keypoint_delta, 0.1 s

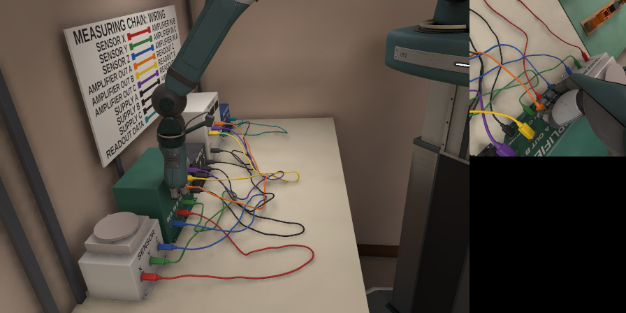R -172 449 775, -6 80 60, -11 59 -80, 8, tips 17 37 123, 25 60 125, 4 59 125. Base. Camera 567, -4 44 90, 100 9 0

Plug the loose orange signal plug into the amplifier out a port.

R495499503497505493499495505t499528487i497487495m501484491
